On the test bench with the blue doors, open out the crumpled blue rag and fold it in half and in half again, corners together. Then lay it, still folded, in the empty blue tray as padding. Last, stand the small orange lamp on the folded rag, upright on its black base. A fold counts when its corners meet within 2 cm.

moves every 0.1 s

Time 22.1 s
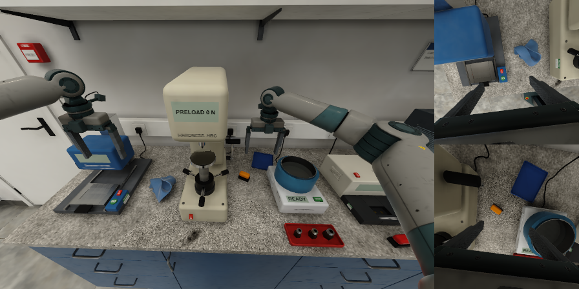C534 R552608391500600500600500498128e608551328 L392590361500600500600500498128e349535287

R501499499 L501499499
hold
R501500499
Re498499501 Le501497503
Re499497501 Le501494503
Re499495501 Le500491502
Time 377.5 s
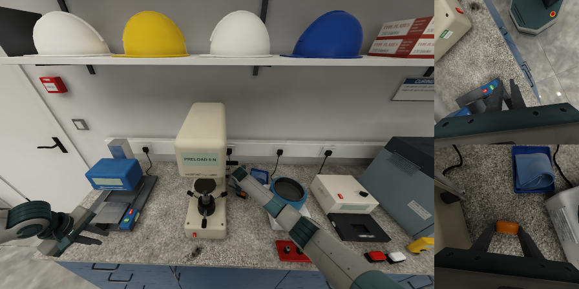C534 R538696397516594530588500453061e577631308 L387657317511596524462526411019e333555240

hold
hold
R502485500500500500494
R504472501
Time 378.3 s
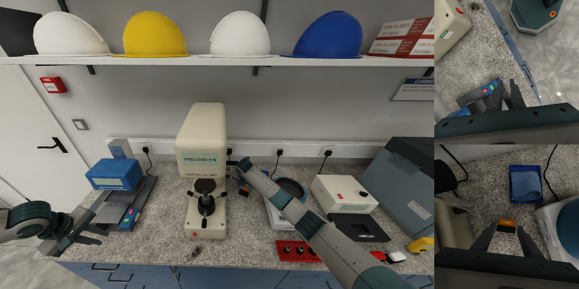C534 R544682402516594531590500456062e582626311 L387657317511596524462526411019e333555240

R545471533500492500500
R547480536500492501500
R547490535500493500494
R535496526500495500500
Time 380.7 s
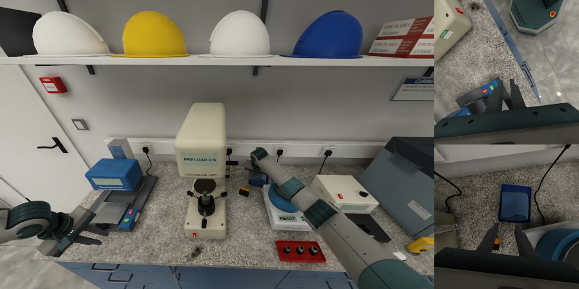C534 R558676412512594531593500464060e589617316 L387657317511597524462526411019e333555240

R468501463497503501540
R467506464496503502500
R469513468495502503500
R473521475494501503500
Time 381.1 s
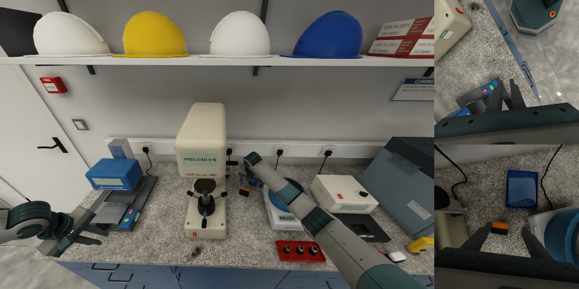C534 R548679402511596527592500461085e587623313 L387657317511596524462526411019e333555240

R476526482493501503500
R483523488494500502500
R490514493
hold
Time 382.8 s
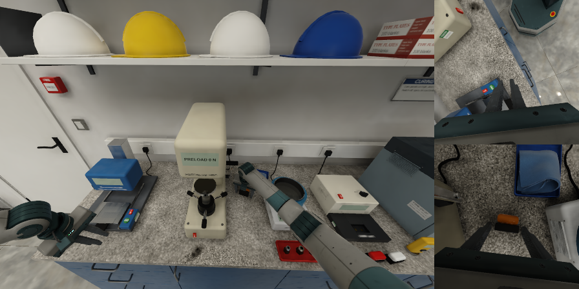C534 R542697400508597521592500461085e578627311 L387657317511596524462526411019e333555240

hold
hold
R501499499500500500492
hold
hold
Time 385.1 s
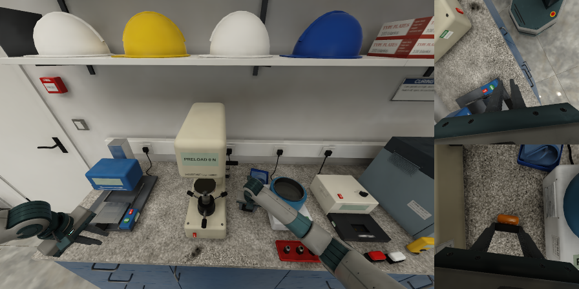C534 R542693368504597523598500481061e597637294 L387657317511596524462526411019e333555240

R500503440499488501500
R500508452499492501500
R500511465
R500509480499498500500
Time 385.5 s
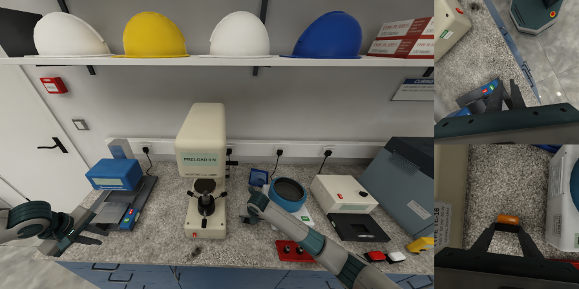C534 R542696354502597523599501490061e605640285 L387657317511596524462526411019e333555240

R500505490
hold
hold
hold
hold
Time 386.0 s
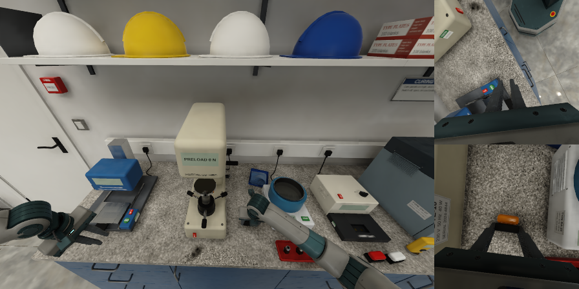C534 R542697352502597522600500490061e605640283 L387657317511596524462526411019e333555240

R501499499500500500515
hold
hold
hold
R501500499495500501500
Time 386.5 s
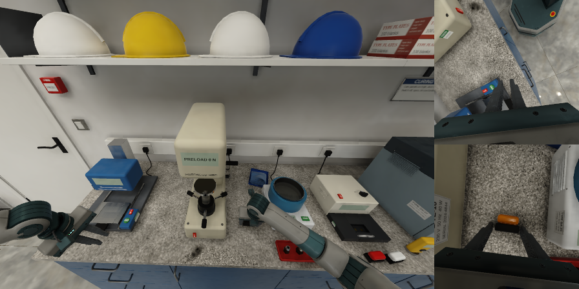C534 R542697352502598522600500490076e605640283 L387657317511596524462526411019e333555240

R501500499487500501500
R501499500478500502500
R500498500472500503500
R500497500469500503500
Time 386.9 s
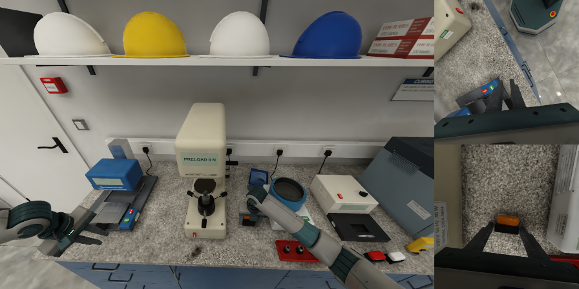C534 R542697353501600504600500490076e601638290 L387657317511596524462526411019e333555240

R500497499469500503500e475477545
R500497499469500503500e477469549
R501497499469500503500e476463551
R501497500470500504500e470461550
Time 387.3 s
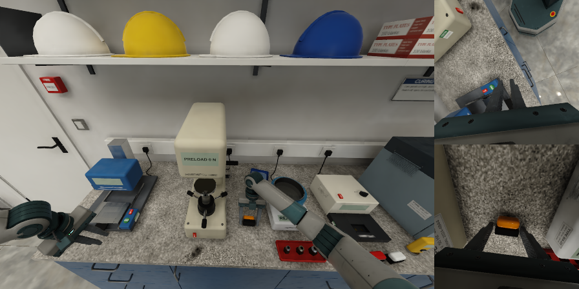C534 R542697352498597474600499491076e593630304 L387657317511597524462526411019e333555240

R502497501471500503500
R501496502475500503500
R501496500483501502500
hold
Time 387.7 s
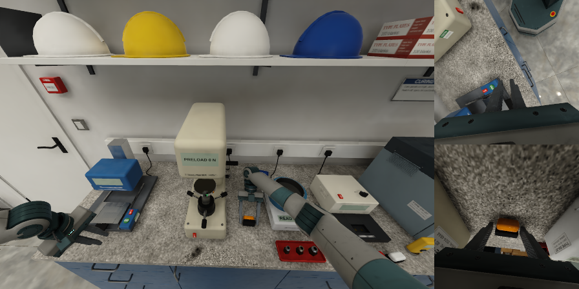C534 R542696353495582444600500491076e581621316 L387657317511596524462526411019e333555240

hold
hold
hold
hold
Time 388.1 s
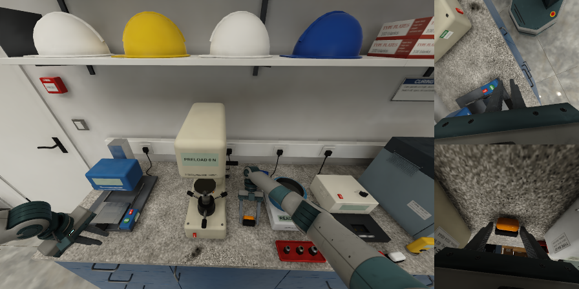C534 R542696353494581442600500490076e580620317 L387657317511596524462526411019e333555240

R501500500500500500492
hold
R501499499500500500492
hold
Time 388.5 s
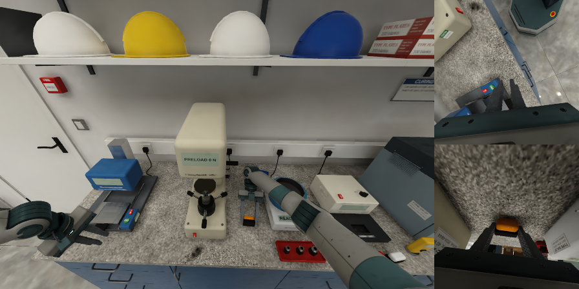C534 R542696353494581441600500490061e579620317 L387657317511596524462526411019e333555240

R501499498501500500492
hold
hold
hold
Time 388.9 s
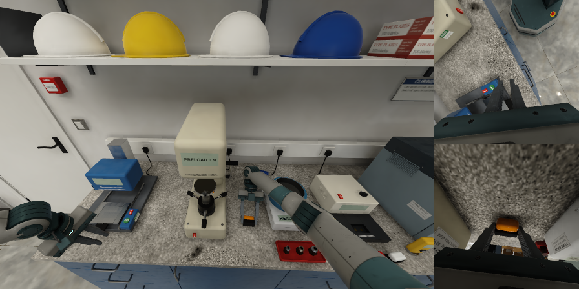C534 R542696353494581442600500490061e580620316 L387657317511596524462526411019e333555240

R501489503507499499500e518495499
R501481505515499498500e536493495
R502480508523499498500e549494489
R501485507526500498500
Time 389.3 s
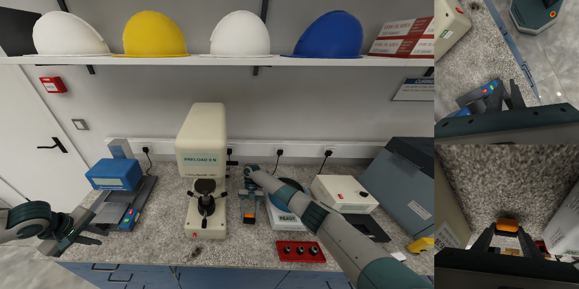C534 R542693354497586450600499491061e589619315 L387657317511596524462526411019e334555239

R501491508529500499500
R501494510530500498500
R501495511531500498500
R501495513531500498500
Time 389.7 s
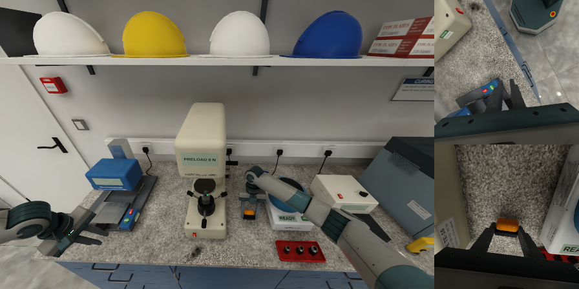C534 R542690358499598479600499491061e602620308 L387657317511596524462526411019e333555240

R501496513531500498500
R501496513531500498500
R502498513531500497500e517515473
R502498514532500497500
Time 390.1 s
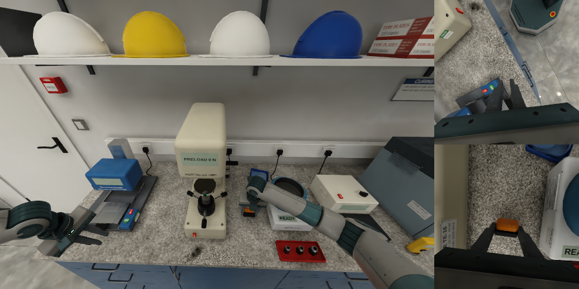C534 R542690363502599517600499491061e610623301 L387657317511596524462526411019e333555240

R502500515532500497500
R501500516532500497500
R502502515532499497500
R501502515532499497500
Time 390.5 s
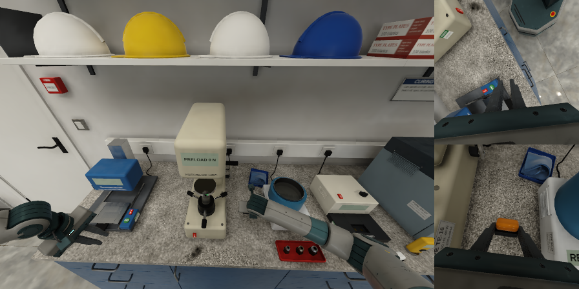C534 R543690368506587549600499490061e613629292 L387657317511596524462526411019e333555240

R502502514532499497500
R502502513531500498500e499522471
R502505511526500498500e497518477
R501508509519500498500
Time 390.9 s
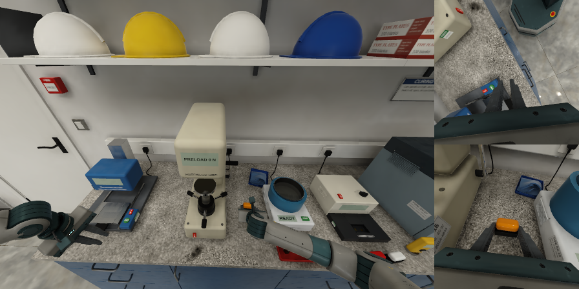C534 R543691373507567574600500490061e613635283 L387657317511596524462526411019e333555240

R501512507
R501514504
R501511502502499500500
hold
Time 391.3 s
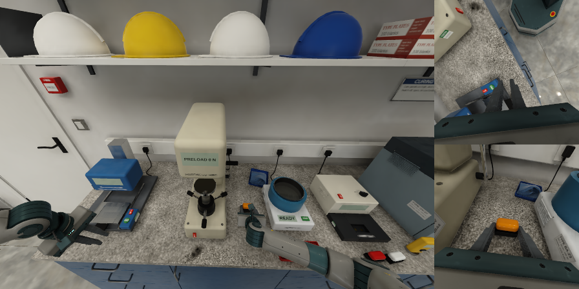C534 R543695375508559580600499491061e611638281 L387657317511596524462526411019e333555240

hold
hold
hold
R501499499500501500515
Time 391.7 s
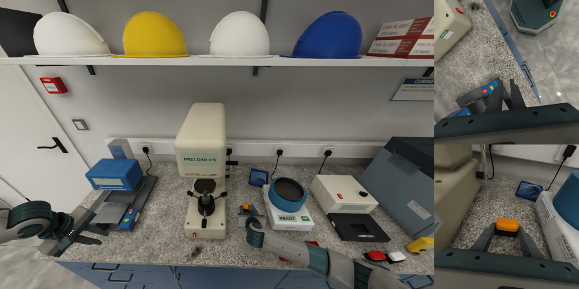C534 R543696375507559580600499491061e611638280 L387657317511596524462526411019e333555240

hold
hold
hold
R501500499499500501500
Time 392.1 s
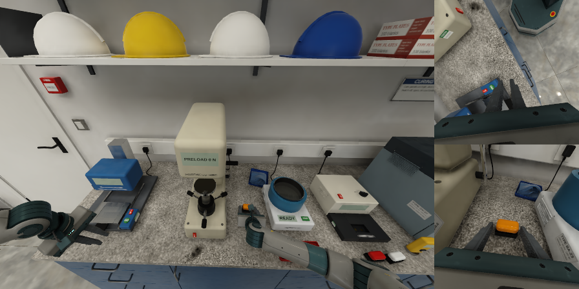C534 R543696375508559580600499490076e611638280 L387657317511596524462526411019e333555240

R501500499492500501500
R501500500484500502500
R501499500478500503500
R500500498475500503500
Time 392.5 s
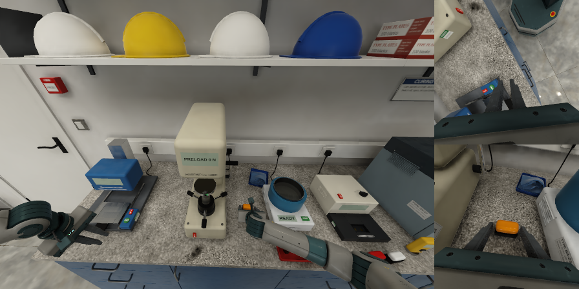C534 R543696375507571570600500490076e611636284 L387657317511596524462526411019e333555240

R500500498473500503500e498478533
R500500498473500503500
R500501498473500503500
R501500497474500503500
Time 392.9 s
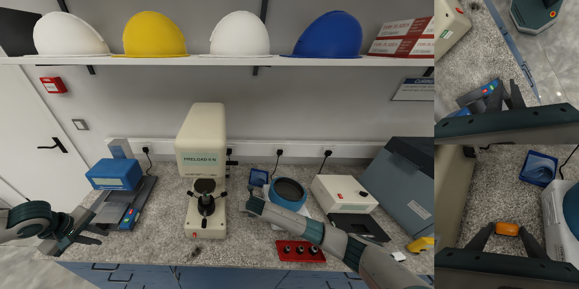C534 R543697375505588547600500490076e610629294 L387657317511596524462526411019e333555240

R500499497481500502500
R500499497488500502500
R500499498
hold
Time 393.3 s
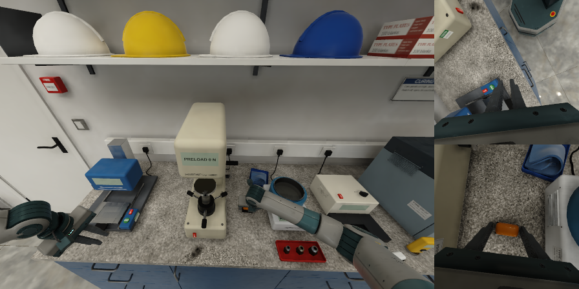C534 R543697374503594534600500490076e608626299 L387657317511596524462526411019e333555240

R501499499500500500500
R501499499
hold
R501499499500500500492
hold
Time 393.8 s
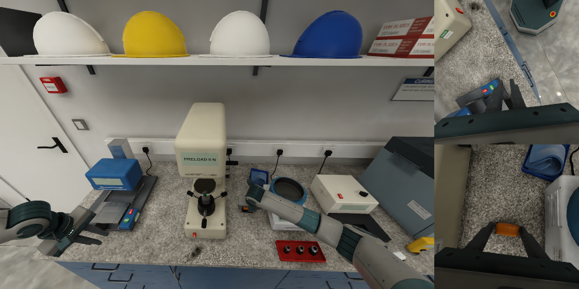C534 R543697374503594534600500490067e608626299 L387657317511596524462526411019e333555240

R501499499500500500492
hold
R501499500500500500492
hold
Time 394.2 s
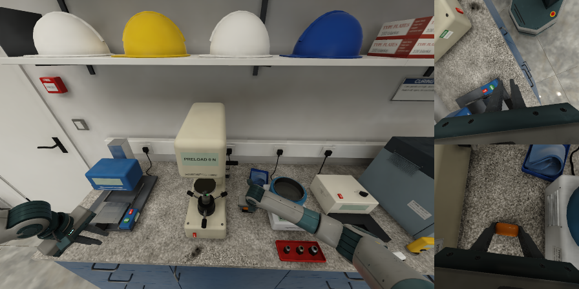C534 R543697374504594534600500490061e608626299 L387657317511596524462526411019e333555240

hold
hold
R501487502
R502474507
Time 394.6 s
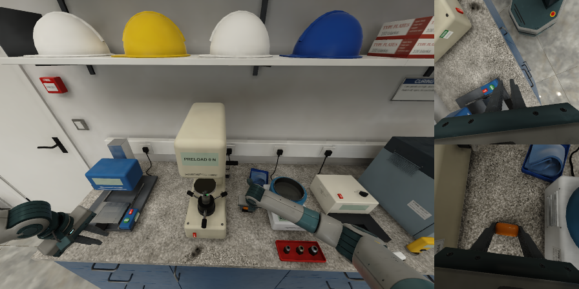C534 R543695375504594534600500490061e608626299 L387657317511596524462526411019e333555240

R506465517501501501500e503482515
R509465527500503501500
R514470540500506500500
R517475549500508500500
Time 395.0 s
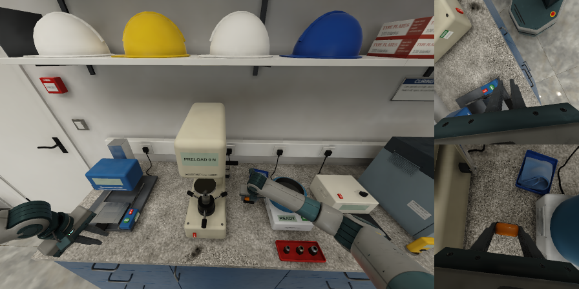C534 R546685384504594534599500487061e608620304 L387657317511596524462526411019e333555240

R520478556500509500500
R522480558501509500500
R525484554501509500500
R527488549501508500500
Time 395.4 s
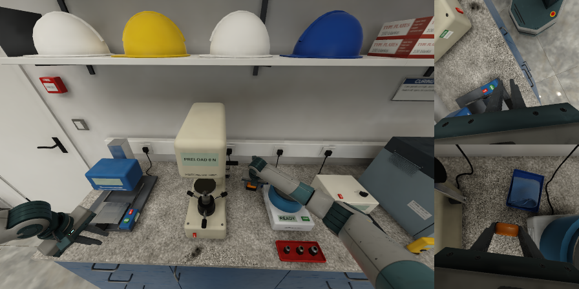C534 R552680400507594533598500478061e602615312 L387657317511596524462526411019e333555240

R531494543501506500500
R532498539501505500500e488484516
R534502535501504500500
R535502534501504500500
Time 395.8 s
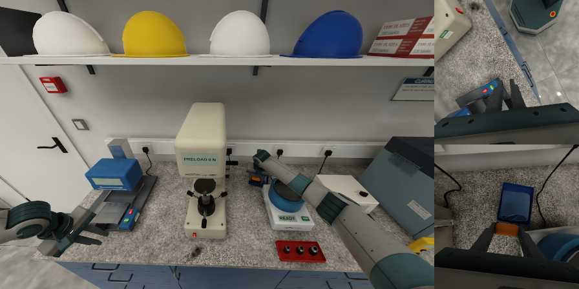C534 R561679413509594533596500472061e598610318 L387657317511596524462526411019e333555240

R534503533501504500500
R534503534501504500500
R535503534501504499500
R533503532501504499500
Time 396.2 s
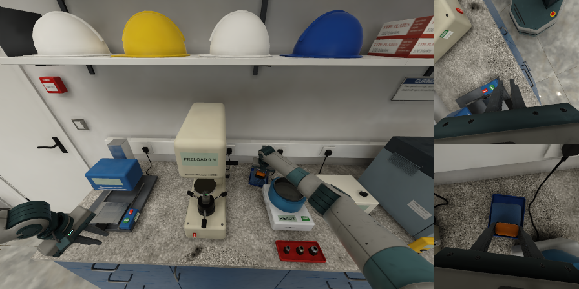C534 R573681426510594532595501467061e592605322 L387657317511596524462526411019e333554240

R525501522
R515500512
hold
hold
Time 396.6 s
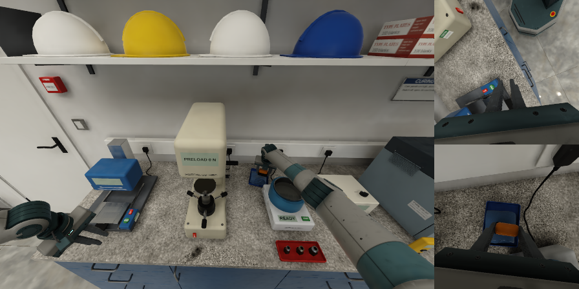C534 R578681430512594532594500466061e587602326 L387657317511596524462526411019e333554239

hold
hold
R500504498
R499510497
